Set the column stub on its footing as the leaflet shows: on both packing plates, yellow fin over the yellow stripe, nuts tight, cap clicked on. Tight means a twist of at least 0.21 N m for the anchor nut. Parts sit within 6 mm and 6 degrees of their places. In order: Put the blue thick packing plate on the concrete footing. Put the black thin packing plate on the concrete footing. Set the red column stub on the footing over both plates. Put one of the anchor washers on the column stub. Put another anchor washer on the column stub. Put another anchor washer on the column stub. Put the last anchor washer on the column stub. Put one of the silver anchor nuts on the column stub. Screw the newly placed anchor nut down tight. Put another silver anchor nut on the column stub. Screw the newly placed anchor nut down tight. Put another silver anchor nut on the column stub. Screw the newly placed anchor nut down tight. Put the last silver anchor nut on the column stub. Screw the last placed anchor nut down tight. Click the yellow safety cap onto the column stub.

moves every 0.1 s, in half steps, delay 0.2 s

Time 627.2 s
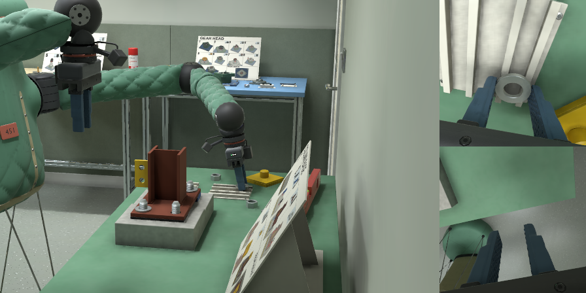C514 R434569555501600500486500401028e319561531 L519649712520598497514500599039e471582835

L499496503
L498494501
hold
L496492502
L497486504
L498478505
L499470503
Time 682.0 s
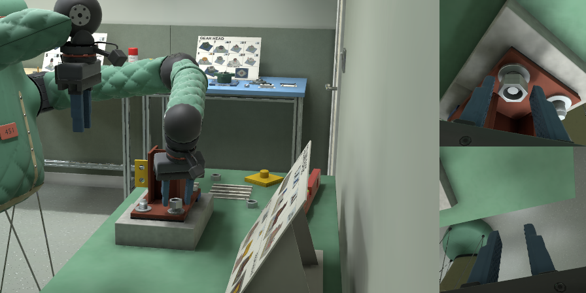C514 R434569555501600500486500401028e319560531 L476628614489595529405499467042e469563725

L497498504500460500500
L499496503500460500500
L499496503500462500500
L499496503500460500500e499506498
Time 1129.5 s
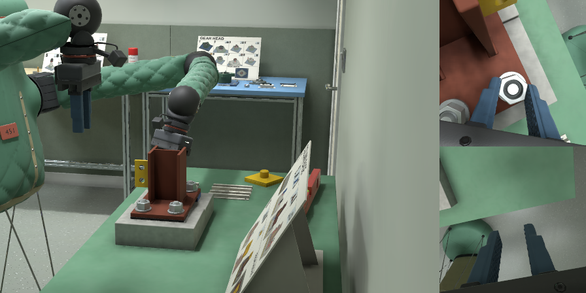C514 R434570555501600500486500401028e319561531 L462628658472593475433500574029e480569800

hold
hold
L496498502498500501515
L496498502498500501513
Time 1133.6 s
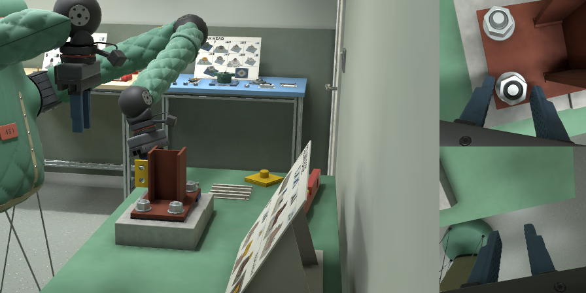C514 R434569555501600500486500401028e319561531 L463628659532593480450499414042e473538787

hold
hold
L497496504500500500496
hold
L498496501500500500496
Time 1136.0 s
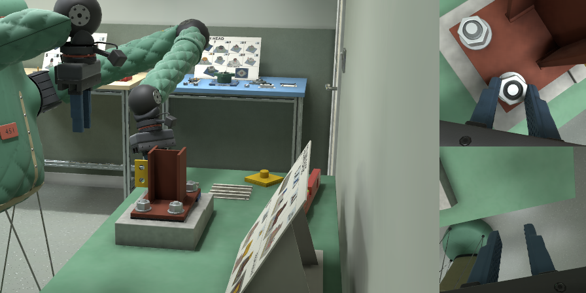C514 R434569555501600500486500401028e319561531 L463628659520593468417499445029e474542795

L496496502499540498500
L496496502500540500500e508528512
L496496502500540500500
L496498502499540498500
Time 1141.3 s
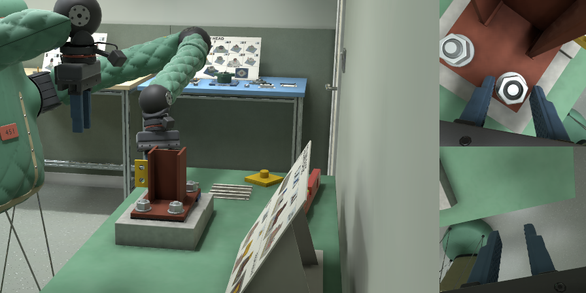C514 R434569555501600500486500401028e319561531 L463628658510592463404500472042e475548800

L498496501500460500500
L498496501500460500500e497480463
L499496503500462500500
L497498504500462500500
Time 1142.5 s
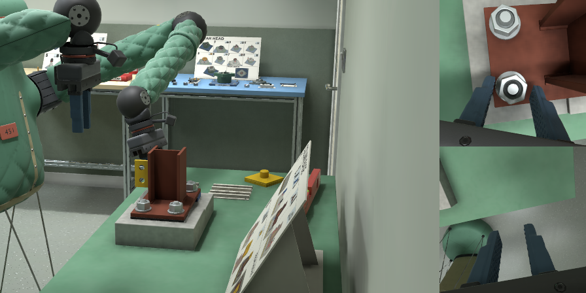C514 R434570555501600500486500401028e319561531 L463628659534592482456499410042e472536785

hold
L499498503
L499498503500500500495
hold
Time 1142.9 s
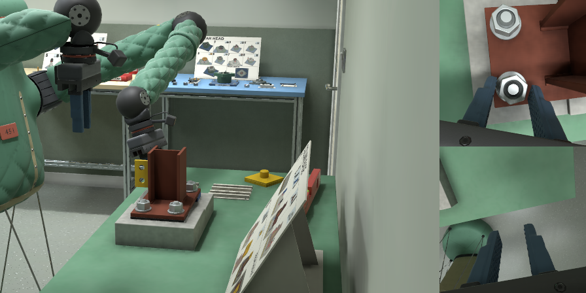C514 R434569555501600500486500401028e319561531 L463628659534592482456499410038e472536785

hold
L499496503500500500496
hold
L499496503500500500496
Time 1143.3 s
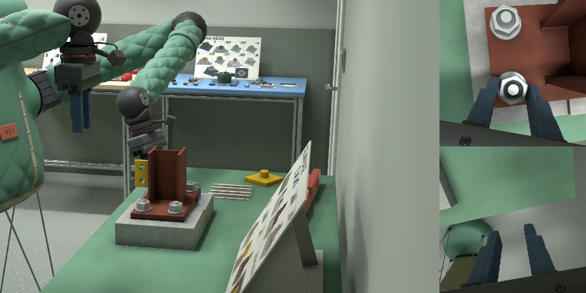C514 R434569555501600500486500401028e319561531 L463628659534592483456499410033e472536785

hold
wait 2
L497498504500516500500
L497498504500534500500
L498498505500540500500
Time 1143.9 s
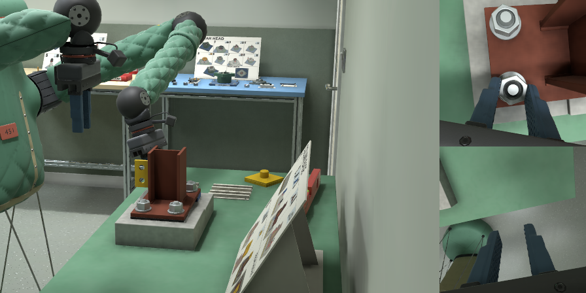C514 R434569555501600500486500401028e319561531 L463628659534592482455499411029e472536785

L500498504500542500500e507522523
L500498504500540500500
L499498503502540499500
L499498503502540499500
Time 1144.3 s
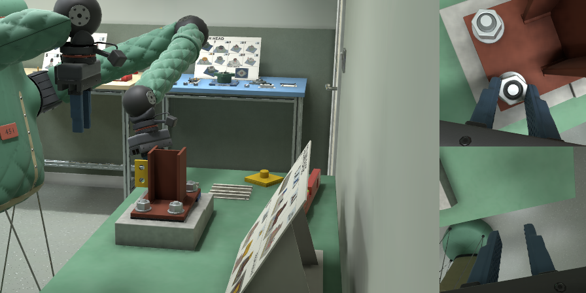C514 R434569555501600500486500401028e319561531 L463628659527592473430499428029e473539791

L499498503499540498500
L499498503499540498500e505522515
L499496503501540497500
L499498503502540499500
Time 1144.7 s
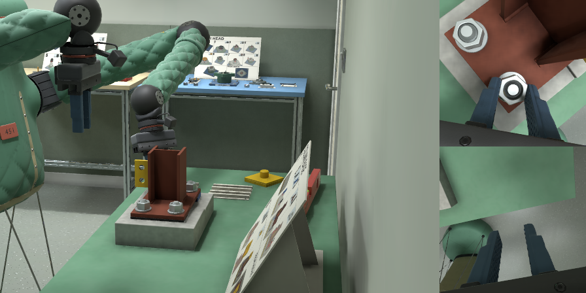C514 R434569555501600500486500401028e319561531 L463628659518592466413499452029e474544797

L499498503500540500500
L499498503499540498500
L499498503499540498500
L499498503499540498500
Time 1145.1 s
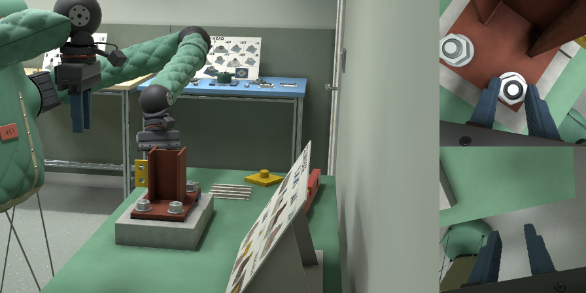C514 R434569555501600500486500401028e319561531 L463628658506593462401499483029e475550802

L499498503499540498500
L499500503499540498500e509530495
L499500503499540498500
L499500503499540498500
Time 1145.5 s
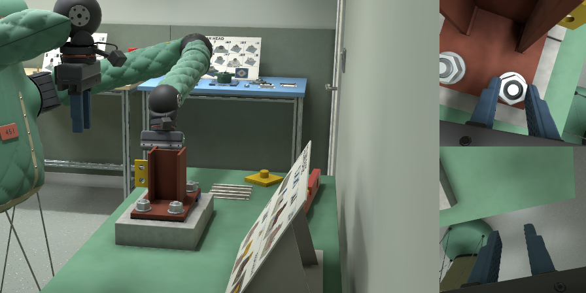C514 R434570555501600500486500401028e319561531 L463628658496592462400499509029e476555804

L499500503499540498500
L499500503499540498500
L499500503499540498500
L499500503501540497500
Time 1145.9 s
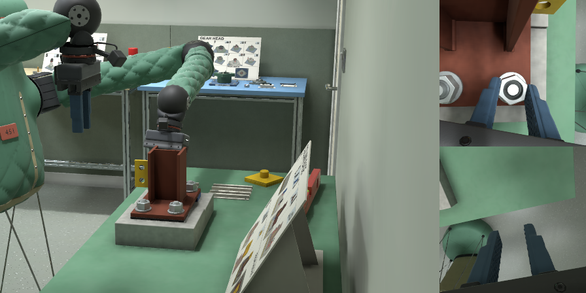C514 R434570555501600500486500401028e319561531 L462628658485592465408500538029e478560804

L499500503501540497500e509524473
L498500501499540498500
L499500503499540498500
L499500503499540498500
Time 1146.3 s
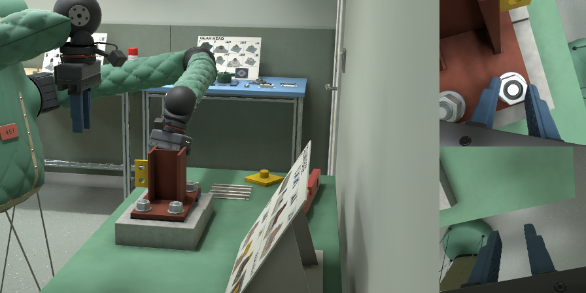C514 R434569555501600500486500401028e319561531 L462628658476593471423500564029e479565801

L499500503500538500500
L499500503499524498500
hold
hold
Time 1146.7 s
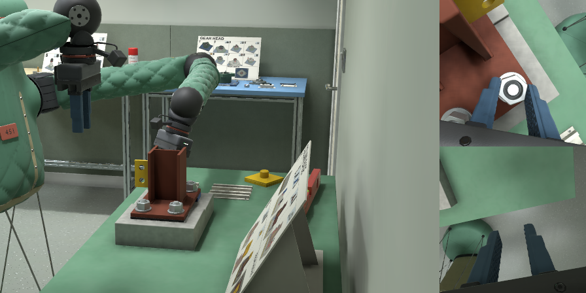C514 R434570555501600500486500401028e319561531 L462628658469593479444500583029e481570797

L499498503500500500500
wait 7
L499498503500500500514
hold
hold
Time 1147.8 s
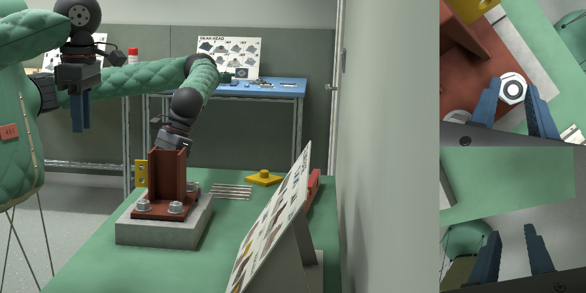C514 R434569555501600500486500401028e319561531 L462628658468593479445500583029e481570797

hold
hold
L496496502500490500500
L498496501500474500500
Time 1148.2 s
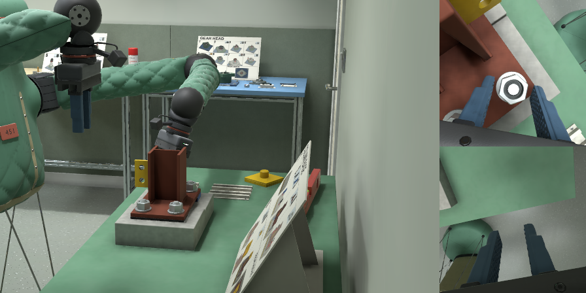C514 R434570555501600500486500401028e319561531 L462628658468593479445500583043e481570797

L499498503499462498500
L500498504499458498500
L499496503500460500500
L499496503500460500500e496484506
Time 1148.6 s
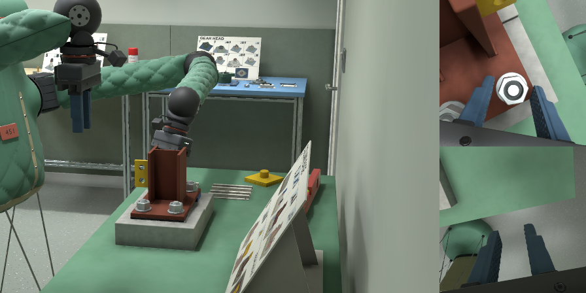C514 R434569555501600500486500401028e319561531 L462628658474593473429500570043e480568799

L501498502500462500500
L499498503498460501500
L498498501498460501500e496478500
L499496503500460500500
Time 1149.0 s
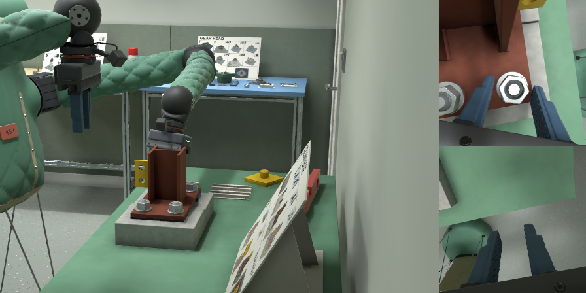C514 R434569555501600500486500401028e319561531 L462628658482593467411500547043e479564802

L499496503500460500500
L499498503500460500500
L499496503499462498500
L499496503499460498500
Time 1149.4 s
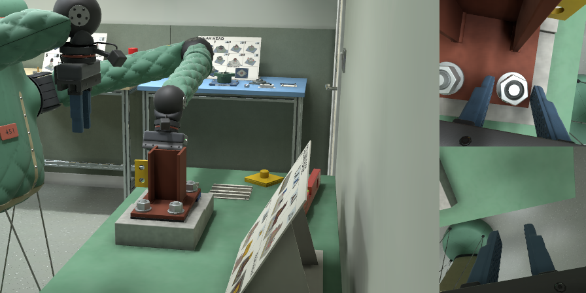C514 R434569555501600500486500401028e319561531 L463628658493592463402499518043e477558804

L499496503500460500500
L496496502500460500500e496476479
L496498502500460500500
L497498504500462500500
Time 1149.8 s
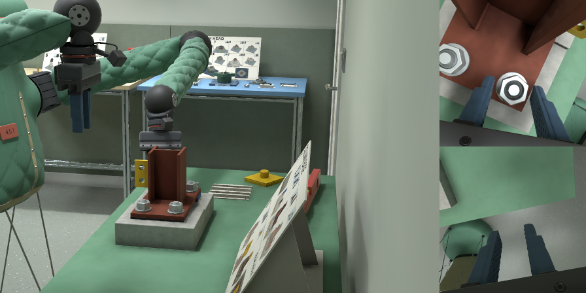C514 R434569555501600500486500401028e319561531 L463628658504592462401500488043e476552803

L499498503500460500500
L502496504500460500500e496478471
L499496503500460500500
L497496504500460500500
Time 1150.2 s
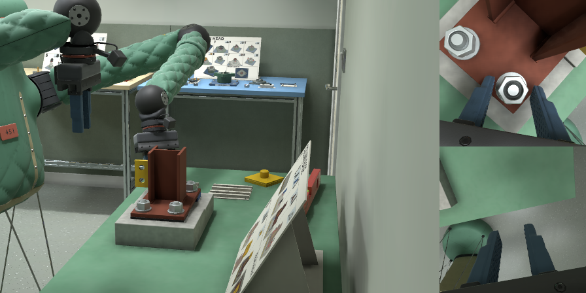C514 R434569555501600500486500401028e319561531 L463628659515592465409499459043e475547799

L497498504500460500500
L499498503500462500500
L499498503500462500500
L497498504500460500500e497484459
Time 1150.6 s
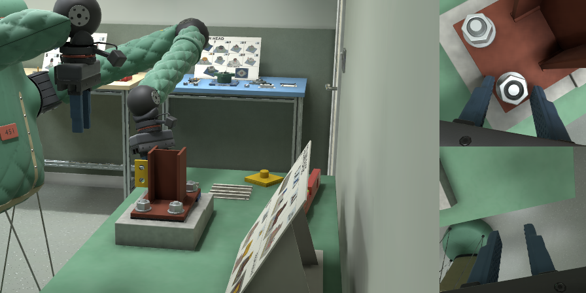C514 R434569555501600500486500401028e319561531 L463628659524593471425499434043e473542794

L497498504500460500500
L496496502501460497500
L499498503500470500500
L498496501500486500500
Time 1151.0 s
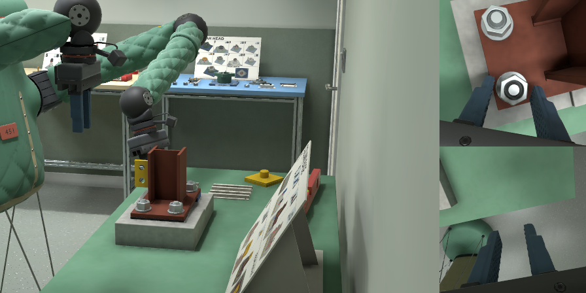C514 R434569555501600500486500401028e319561531 L463628659532593479447499415043e472537788

hold
hold
L499498503500502500496
hold
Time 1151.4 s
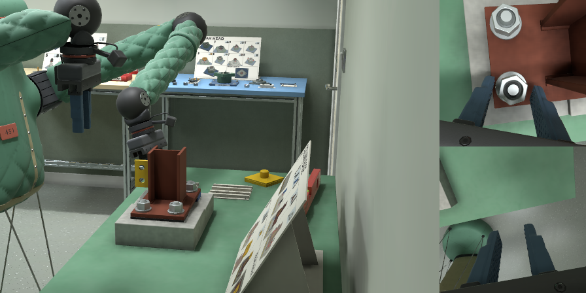C514 R434569555501600500486500401028e319561531 L463628659534592483456499410043e472536785

L499496503
L499496503500500500496
hold
hold
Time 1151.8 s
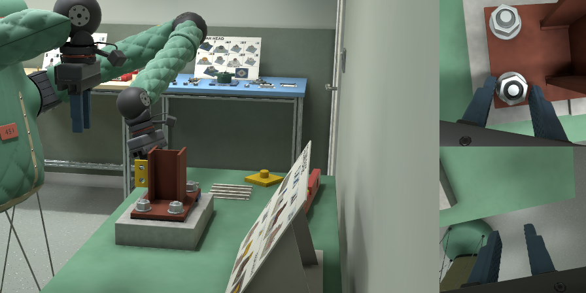C514 R434569555501600500486500401028e319561531 L463628659534593483455500410036e472536785

L497498504500500500496
hold
L499496503500500500496
L499496503
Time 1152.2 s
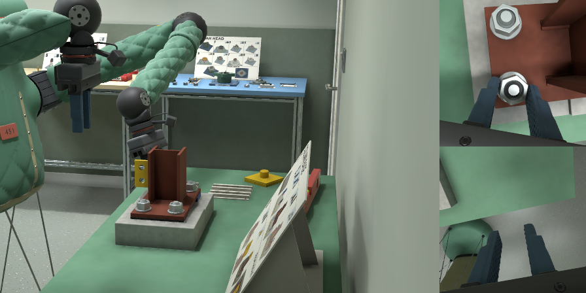C514 R434569555501600500486500401028e319561531 L463628659534593483455500410032e472536785

L499496503499500498496
hold
hold
hold
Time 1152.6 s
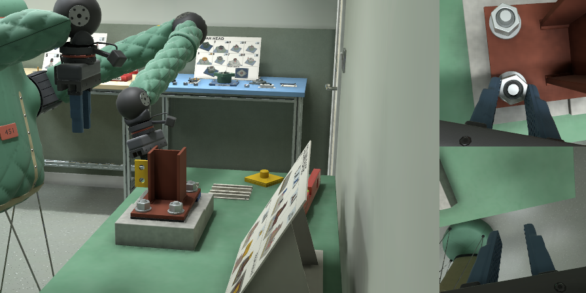C514 R434569555501600500486500401028e319561531 L463628659534592483455500411029e472536785

L500496504500516500500
L500496504500532500500
L500496504500538500500e507520523
L500496504500540500500
L500496504500540500500
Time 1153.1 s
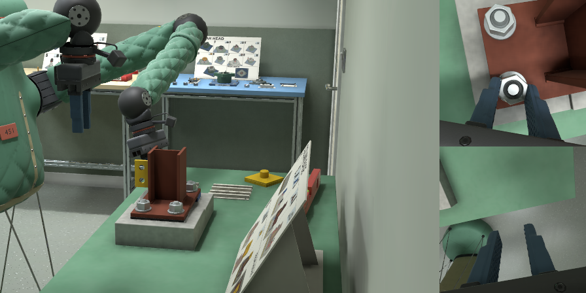C514 R434570555501600500486500401028e319561531 L463628659532593479445499416029e473538788

L499496503499540498500
L499496503499540498500e505518518
L499496503500540500500
L499496503500540500500
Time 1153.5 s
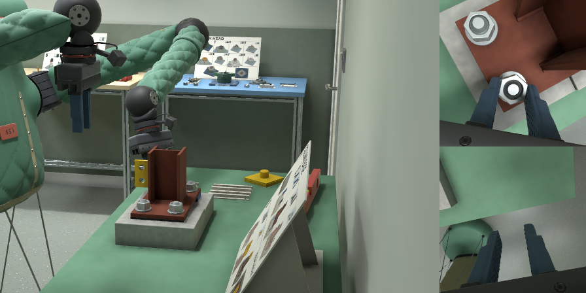C514 R434569555501600500486500401028e319561531 L463628659524592470423499436029e474542794

L500496504499540498500
L499496503499540498500
L499496503499540498500
L499496503499540498500
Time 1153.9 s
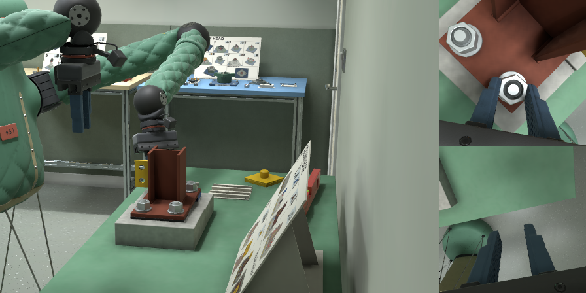C514 R434570555501600500486500401028e319561531 L463628659514592465408499461029e474546799

L499496503499540498500e508528503
L499496503499540498500
L499496503499540498500
L499496503499540498500
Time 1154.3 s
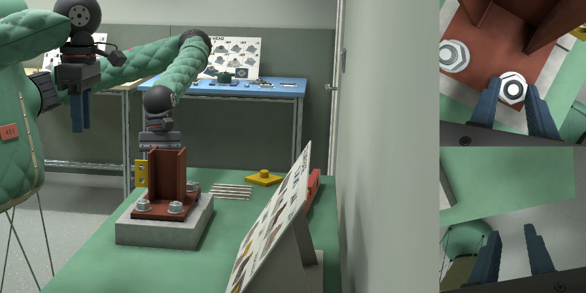C514 R434569555501600500486500401028e319561531 L463628659503592462400499491029e476551803

L499496503499540498500
L498496501499540498500
L498496501499540498500
L500496500499540498500e509528482
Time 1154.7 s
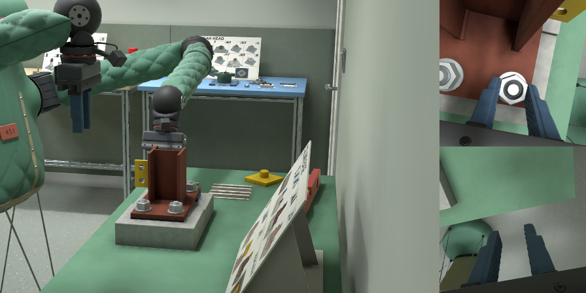C514 R434570555501600500486500401028e319561531 L463628658492592463402499520029e477557804

L500498500499540498500
L498498501499540498500
L498498501499540498500
L498498501499540498500
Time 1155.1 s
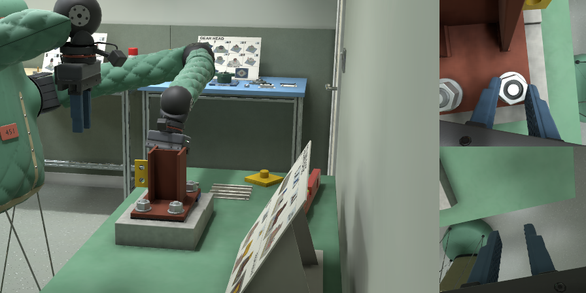C514 R434569555501600500486500401028e319561531 L462628658481593467412500548029e479563803

L499498503499540498500
L499498503499540498500e508522471
L498498501499536498500
L498498501499522498500
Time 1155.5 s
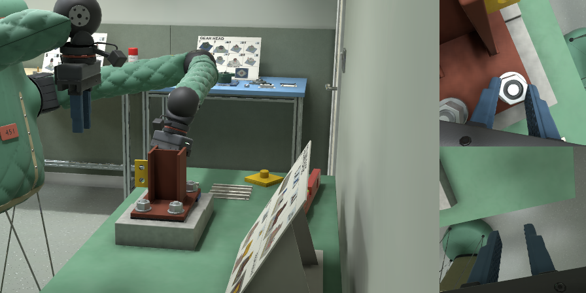C514 R434570555501600500486500401028e319561531 L462628658473593474431500572029e480568799

hold
hold
hold
hold
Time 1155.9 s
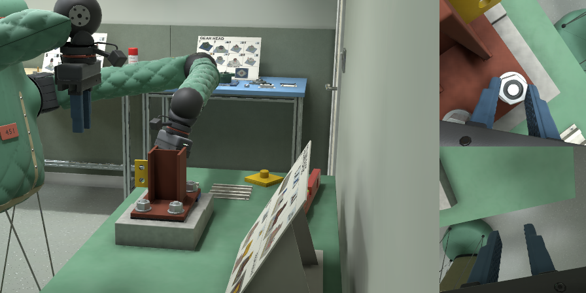C514 R434569555501600500486500401028e319561531 L462628658469593479444500583029e481569797

hold
hold
L498500501
hold
hold
L499498503500500500500
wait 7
L499498503500500500514
hold
hold
hold
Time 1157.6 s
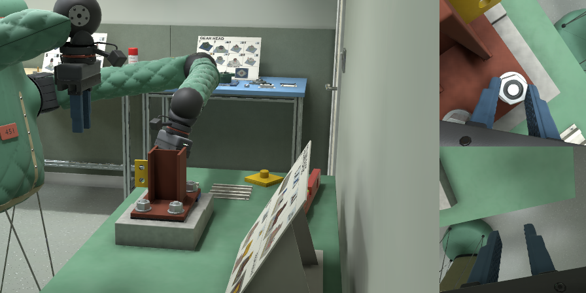C514 R434569555501600500486500401028e319561531 L462629658469593479444500583036e481570797

L496496502500496500500
L498496501498482501500
L498498501497468499500
L499498503499462498500
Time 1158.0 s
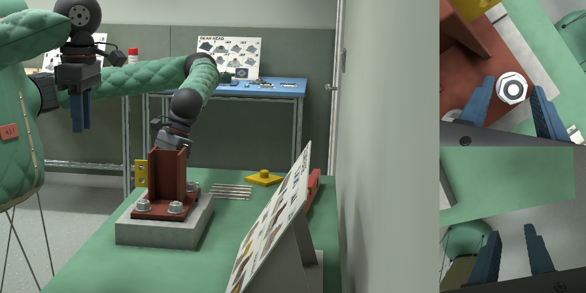C514 R434569555501600500486500401028e319561531 L462629658469593479442499581043e481569797

L499496503500460500500
L498496501500460500500
L498498501500460500500e496482506
L499496503500460500500
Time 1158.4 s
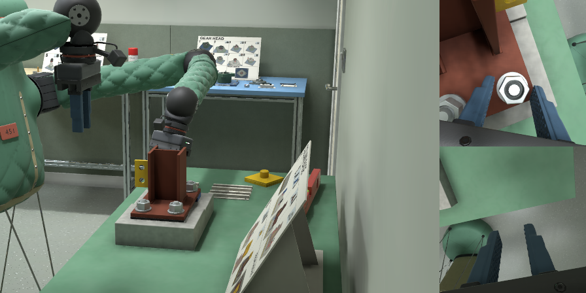C514 R434569555501600500486500401028e319561531 L462629658477593470421500562043e480567801

L499494503500460500500
L500496504500460500500
L499496503498460501500e495476498
L499498503497460499500
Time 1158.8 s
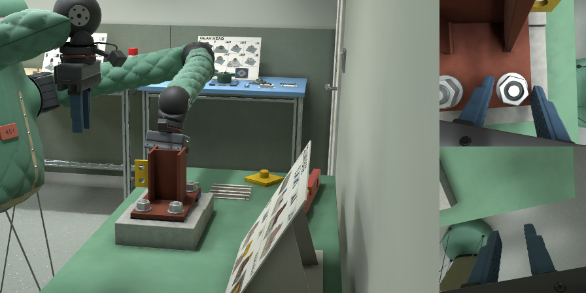C514 R434569555501600500486500401028e319561531 L463629658486593465407500536043e478561803

L499496503499460498500
L497498504500460500500
L499498503500460500500
L499498503500462500500
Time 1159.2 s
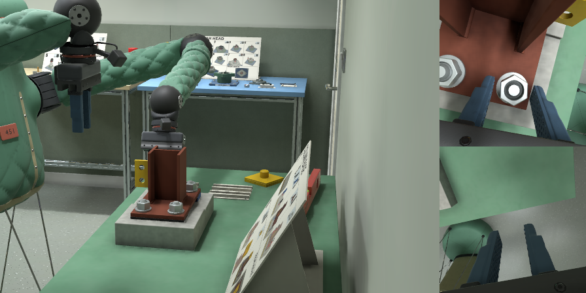C514 R434569555501600500486500401028e319561531 L463628658499592462400500503043e476553803

L498496501500460500500
L496498502500460500500e497476477
L496498502500460500500
L497496504500460500500
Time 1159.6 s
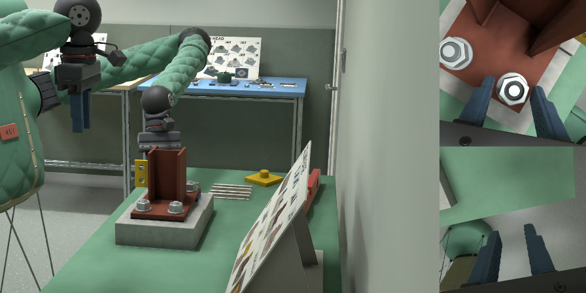C514 R434569555501600500486500401028e319561531 L463629658508592463403500477043e475549801

L500496504500462500500
L500496504500462500500e498484470
L499496503500460500500
L499496503500460500500
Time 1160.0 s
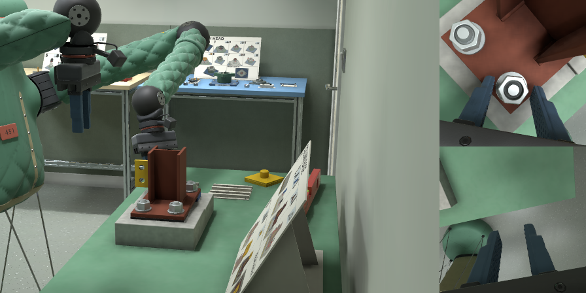C514 R434569555501600500486500401028e319561531 L463629659519592467414499450043e474544797

L497498504500460500500
L497498504500460500500e496486457
L499496503500460500500
L498496501500460500500
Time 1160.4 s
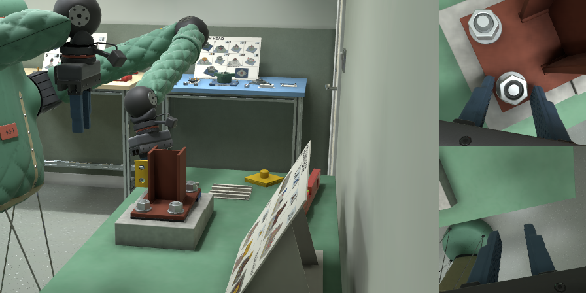C514 R434570555501600500486500401028e319561531 L463629659527593474433499426043e473540792

L499498503500464500500
L499498503502480499500
L499496503500494500500
hold
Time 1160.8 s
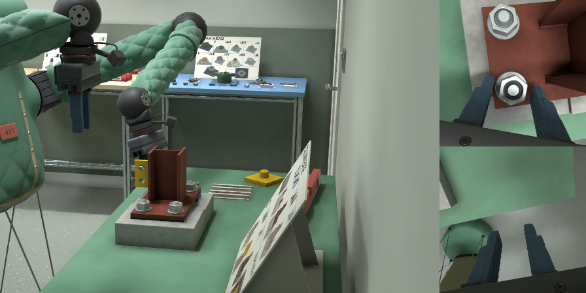C514 R434570555501600500486500401028e319561531 L463629659533593482455499411043e472536785

hold
hold
L497498504499500498496
hold
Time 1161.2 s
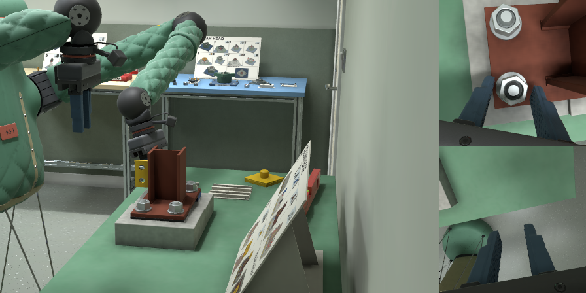C514 R434569555501600500486500401028e319561531 L463628659533593482456499410043e472536785

L499498503500500500500
L499498503500500500496
hold
L499498503500500500496
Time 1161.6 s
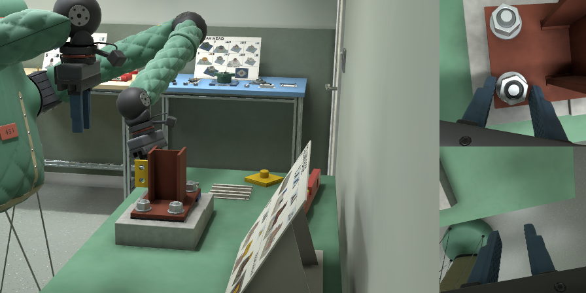C514 R434569555501600500486500401028e319561531 L463629659534592482456499410035e472536785

hold
L498496501500500500496
hold
L499496503500500500496
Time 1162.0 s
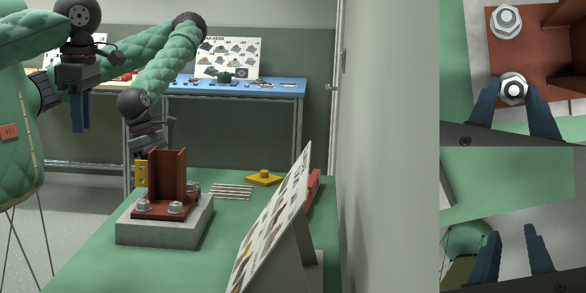C514 R434569555501600500486500401028e319561531 L463629659534592482456499410030e472536785

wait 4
L499496503500516500500
L499496503500532500500e505514515
L499496503500540500500
L499496503501540497500
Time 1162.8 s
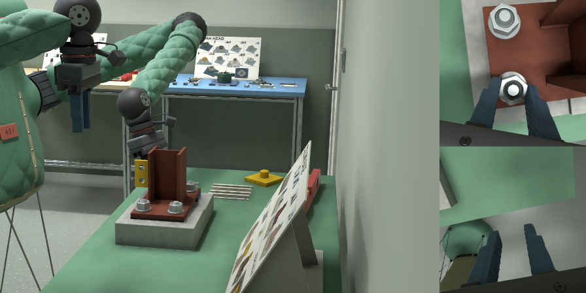C514 R434570555501600500486500401028e319561531 L463629659532593480449499414029e472537787

L499496503501540497500
L499498503500540500500
L499498503500542500500e506524517
L499498503499542498500
